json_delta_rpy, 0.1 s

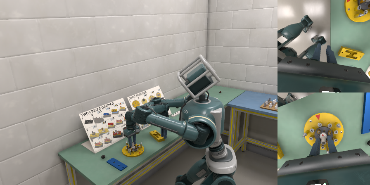R 487 7 59, 0 -1 -100, 55 83 0, 24. L 270 -25 119, 1 0 -100, 67 -74 0, 19. Base. Camera 81 1265 861, 25 -92 -31, -97 -24 -6

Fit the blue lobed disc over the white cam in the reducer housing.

{"right": {"position": {"x": -0.3, "y": -1.1, "z": 12.9}, "rotation": {"roll": 0.1, "pitch": 0.0, "yaw": -0.2}}}
